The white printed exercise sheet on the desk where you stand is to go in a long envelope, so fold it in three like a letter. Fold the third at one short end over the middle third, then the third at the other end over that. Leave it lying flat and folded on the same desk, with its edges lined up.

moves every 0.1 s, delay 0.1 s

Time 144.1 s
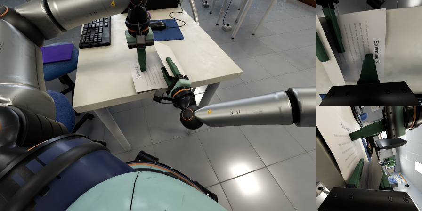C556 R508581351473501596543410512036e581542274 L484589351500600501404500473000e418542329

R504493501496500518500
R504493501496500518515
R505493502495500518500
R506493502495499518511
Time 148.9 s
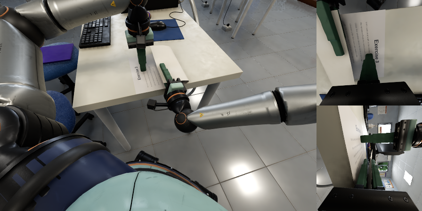C556 R504584350473500596514401504009e575542276 L484589351500600501404500473000e418542329

R500502500
R500503500
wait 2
R500503500 L500487500
L501474502
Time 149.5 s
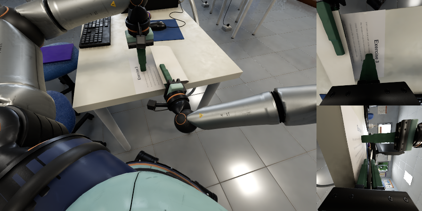C556 R504585350473500596513401504008e575542276 L484589351500600501404500473000e419541329

R500502500 L507469508
L515474515
L524484523
L530495529
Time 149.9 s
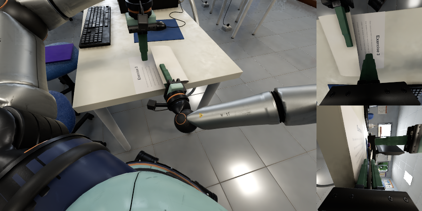C556 R504585350473500596513401504009e575542276 L489576355500600500404500473000e428537332

L532501531
L532501532500500500500
L532501532
L530503530
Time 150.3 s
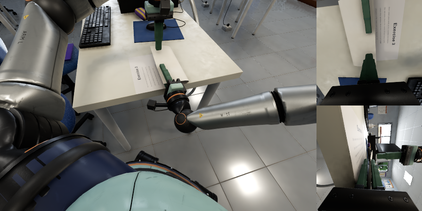C556 R504585350473500596513401504009e575542276 L503576369500600499404500473000e447535335

L524511523
L516518516
L507514508
hold
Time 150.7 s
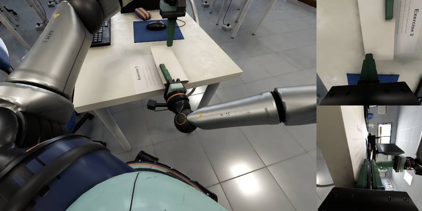C556 R504585350473500596513401504009e575542276 L512581378500600499404500473000e458537335

hold
hold
L500502503
L500505504
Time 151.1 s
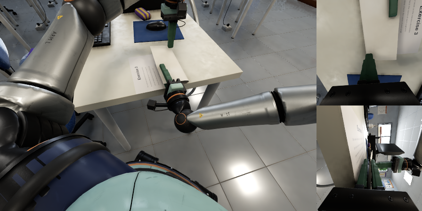C556 R504585350473500596513401504009e575542276 L512581378500600500404500473000e458537335

L501512503500501501500
L502516501
L502517500
L501515500
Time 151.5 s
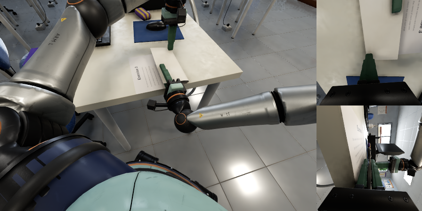C556 R504585350473500596513401504009e575542276 L512587379499600500404499474000e458539336

L501514501
L500514501
L500514501500500500500
hold
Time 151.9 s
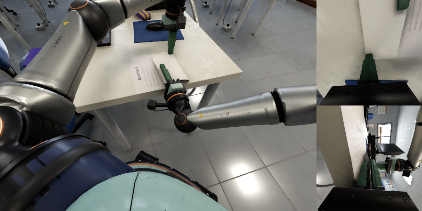C556 R504585350473500596513401504009e575542276 L513590379500600500404500474000e458541337

hold
hold
R500503500
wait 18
L500494500
L500477497
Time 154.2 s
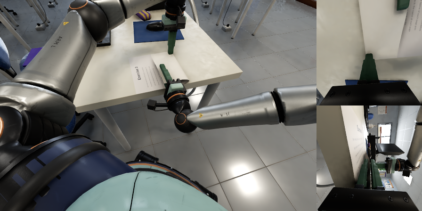C556 R504585350473500596513401504008e575542276 L513589379500600500404500474000e458540336

R500502500 L502476488
R500502500 L503491481
L502507487e492500501
L502515496e497503501
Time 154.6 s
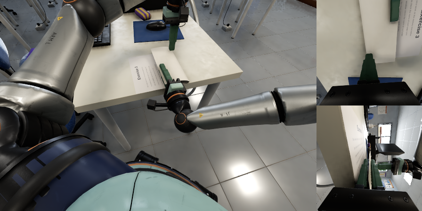C556 R504585350473500596513401504009e575542276 L514583373500600500403500474000e455537336

L502516500
L502515501
L501515501
L501515500
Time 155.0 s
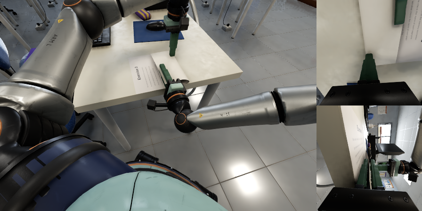C556 R504585350473500596513401504009e575542276 L514589373500600500404500473000e455540336

R500502500 L500514500
hold
R500503500
hold
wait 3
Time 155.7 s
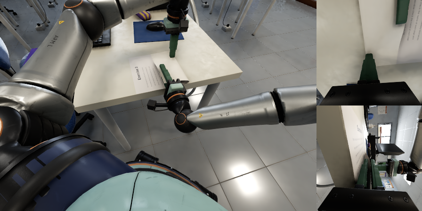C556 R504585350473500596513401504009e575542276 L514589374500600500404500473000e455540337

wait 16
L500494499
L501477496
L502476487
R500502500 L503491479
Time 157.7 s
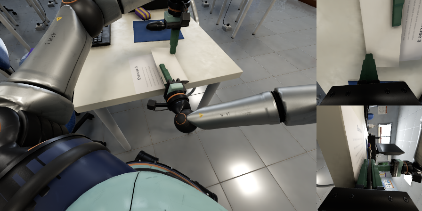C556 R504585350473500596513401504009e575542276 L515583370500600500404500474000e455537336

L503507485
L503515496
L502518500
R500501500 L502515501
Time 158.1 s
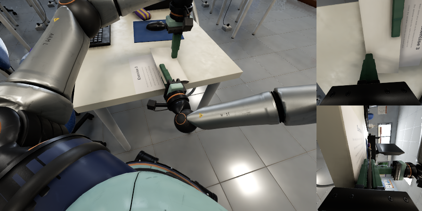C556 R504585350473500596513401504009e575542276 L516587367500600500404500474000e454539336

R500502500 L501515501
L500514500
L500514500
hold
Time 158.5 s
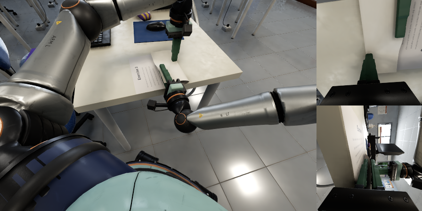C556 R504585350473500596513401504009e575542276 L516589367500600500404500473000e454540337

L500515500
R500503500
hold
hold
hold
hold
hold
hold
R500502500
hold
hold
hold
R500503500
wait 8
L500494499
L500477496
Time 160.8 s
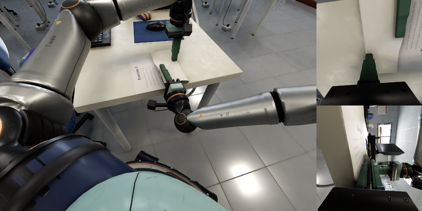C556 R504585350473500596513401504008e575542276 L516589367499600500404499473000e454540336

L502476487
R500502500 L503492480
L503507486
L503515495
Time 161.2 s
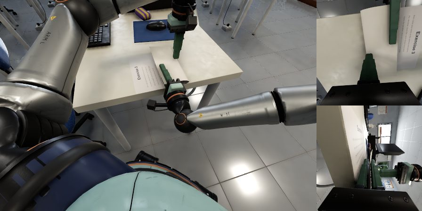C556 R504585350473500596513401504009e575542276 L517584360500600500404500474000e453538336

L502517500
L501515501
L501515501
L500515500
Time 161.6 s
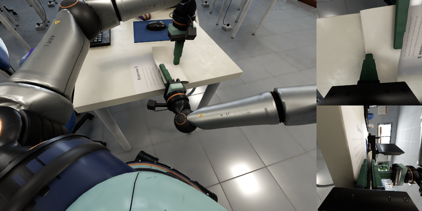C556 R504585350473500596513401504009e575542276 L518589361500600500404500474000e453540336

R500502500 L500515500
hold
hold
R500503500
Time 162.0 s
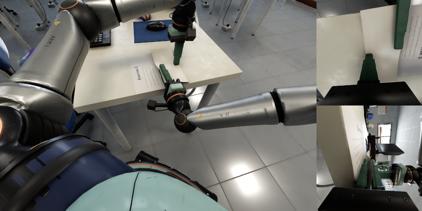C556 R504585350473500596513401504009e575542276 L518589361500600500404500473000e453540337

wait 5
R501502500
hold
hold
hold
R500503501
hold
hold
hold
R500502500
hold
hold
hold
hold
R500503500
hold
hold
L500505500
L500494500
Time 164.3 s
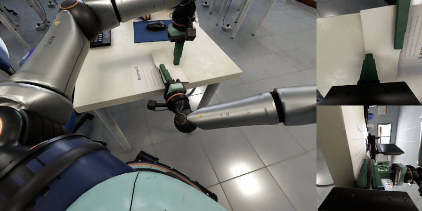C556 R504585350473500596513401504008e575542276 L518589361500600500404500473000e453540337

L500484501500500500500
R500502500 L500476501
L501475500
L501477500
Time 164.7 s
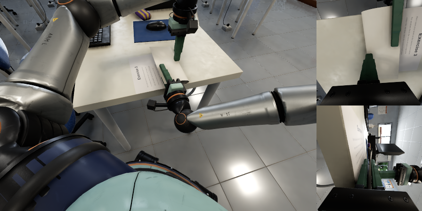C556 R504585350473500596513401504009e575542276 L518582361500600500404500473000e454536336

L500487500
R500502500
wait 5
L500501501
hold
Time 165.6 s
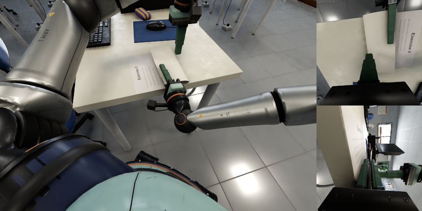C556 R504585350473500596513401504009e575542276 L518577360500600500404500474000e455535335

hold
hold
L499511496
L498521492500499500500
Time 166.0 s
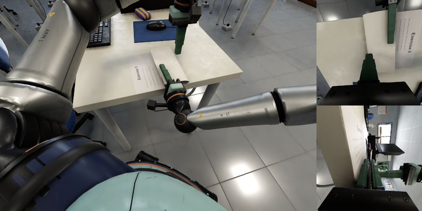C556 R504585350473500596513401504009e575542276 L518579360500600500404500474000e454536336

L499523495
L502520499e498506501
L502516501e498504500
R500501500 L502514500
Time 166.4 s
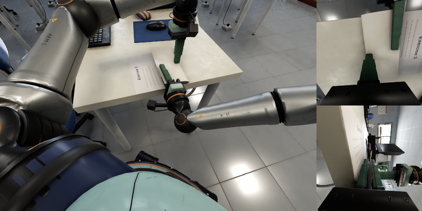C556 R504585350473500596513401504008e575542276 L518587359500600500404500473000e452539336

L501510500
L501506500
hold
R500502500
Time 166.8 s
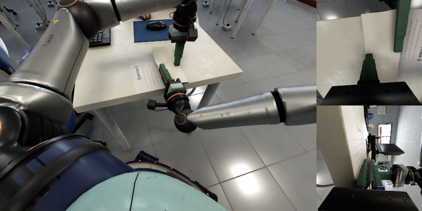C556 R504585350473500596513401504009e575542276 L518589359500600500404500473000e453539336

hold
hold
R500499500
R501498498
R504498489
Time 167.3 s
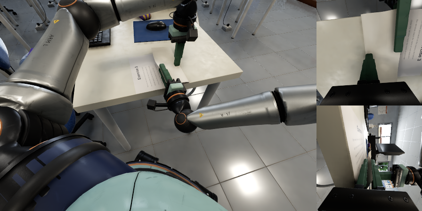C556 R504584349472500596513401504009e575541276 L518589359500600500404500473000e453539336

R507499479
R509500470
R510500465
R511500464
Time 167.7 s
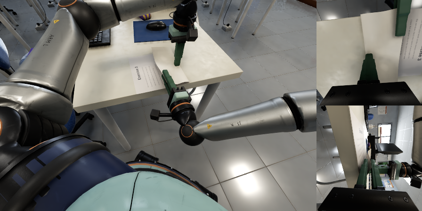C556 R507584337472500596514401504009e580540274 L518589359500600500404500473000e453539336

R511500464
R509499469 L500505500500500500500
R508500474
R505501485
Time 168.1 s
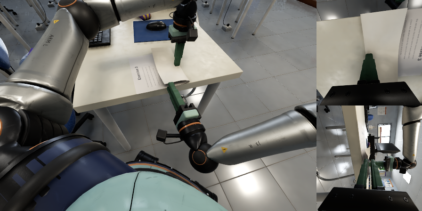C556 R512584322472500596513401504009e584540272 L518589359500600500404500473000e452540336

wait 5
R500501501
hold
hold
hold
